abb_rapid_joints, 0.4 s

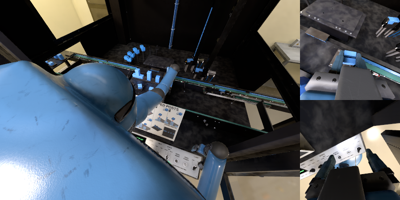R joints -25 0 115 -1 -110 10, 407 -67 113, 8 3 -100, 26 -97 0, 94. L joints 23 48 46 -24 -50 32, 766 576 231, 53 56 -64, 73 -69 0, 37. Torso joints 686. Base. Head 51 53. Camera 78 58 854, 38 47 -80, 77 -63 0
T_ROB_R: MoveAbsJ [-24.9,-0.3,114.8,-0.7,-109.6,9.6], vmax, fine, tool0;
T_ROB_R: g_MoveTo 94.0;
T_ROB_L: MoveAbsJ [22.6,48.4,46.2,-24.1,-49.8,32.2], vmax, fine, tool0;
T_ROB_L: g_MoveTo 37.1;
Set_torso [686.4];
Set_base [0.0,0.0,0.0];
Set_head [50.7,52.9];

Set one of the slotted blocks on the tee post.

T_ROB_L: MoveAbsJ [29.0,41.8,66.2,-12.8,-59.6,16.0], vmax, fine, tool0;
T_ROB_L: g_MoveTo 0.1;
Set_base [0.0,-0.1,0.0];
